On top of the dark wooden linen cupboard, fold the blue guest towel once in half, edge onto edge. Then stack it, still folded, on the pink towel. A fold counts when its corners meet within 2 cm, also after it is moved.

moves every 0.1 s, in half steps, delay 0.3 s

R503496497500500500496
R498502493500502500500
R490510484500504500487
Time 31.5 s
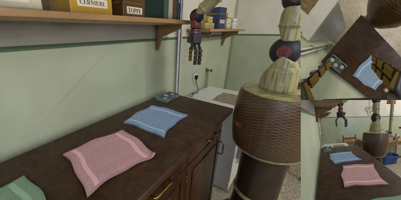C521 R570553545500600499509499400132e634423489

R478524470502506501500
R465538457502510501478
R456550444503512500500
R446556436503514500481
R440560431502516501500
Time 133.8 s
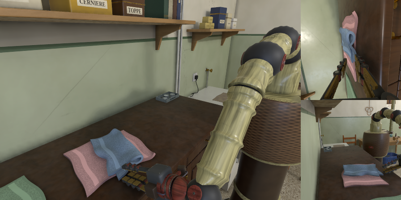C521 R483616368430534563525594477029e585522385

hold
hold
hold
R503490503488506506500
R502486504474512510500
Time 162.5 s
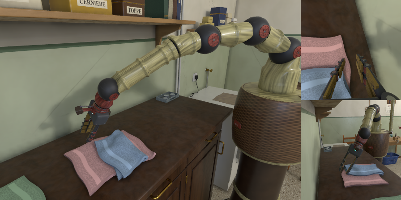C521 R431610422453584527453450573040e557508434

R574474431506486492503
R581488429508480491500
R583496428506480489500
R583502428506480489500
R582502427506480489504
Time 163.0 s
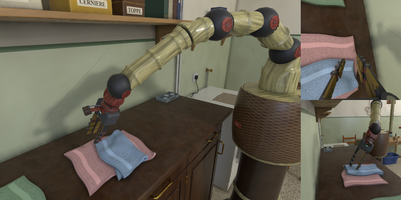C521 R449604405454584527442448563040e565495426

R580500426506480489500
R581500424506482489500
R579502425505484491500
R576514428505484491500
R559534442503490493500
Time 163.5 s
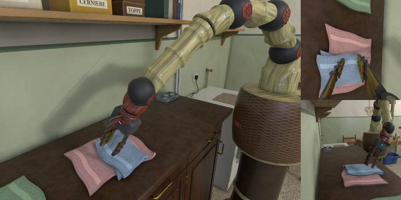C521 R469605386457587524429450549044e574486417

R541550461
R521548481
R510534490500498500500
R506514499
hold
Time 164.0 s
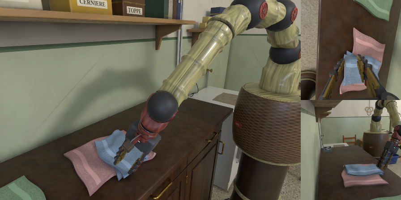C521 R480614374459588524424452544044e578490408

R503494503
R503496503
hold
hold
hold
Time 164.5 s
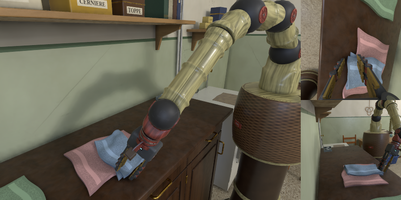C521 R480616374458588524424452543044e578491408

R502496504
R502496504
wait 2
R496494505
R492492507
R489492507
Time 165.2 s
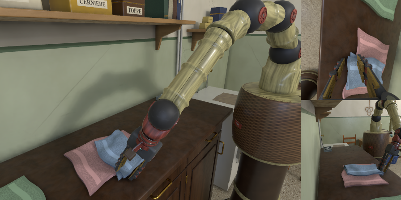C521 R480616374458588524424452543044e578491408

R489492507
R489492507
R489492507
R489494507
R489496507
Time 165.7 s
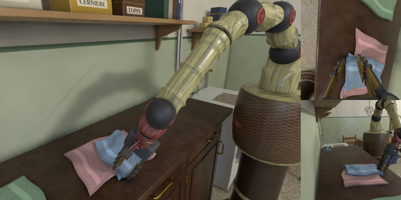C521 R477616375458588524424452543044e576492408

R489496507
R491496508
hold
R499496504
hold
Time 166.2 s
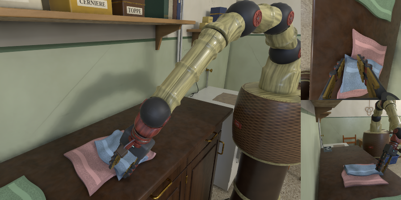C521 R474616376458588524424452543044e575494409

hold
R503494503
hold
hold
R503494503
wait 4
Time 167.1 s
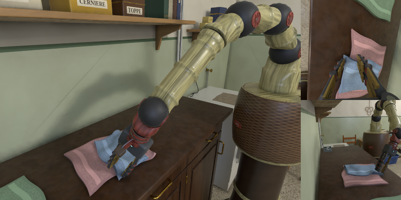C521 R473615376458588524424452543044e574494409

hold
R507496498
R508496493
R510496490
R509496489
R512496489
R510496490
R512496492
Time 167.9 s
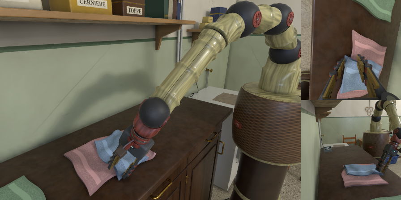C521 R474615374458588524424452543044e575494408

R512494492
R513494493
R512492494
R514492496
R511490496
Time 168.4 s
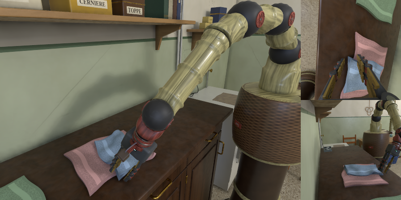C521 R477615371458588524424452543044e576494406

R508492499
hold
hold
R503496503
hold
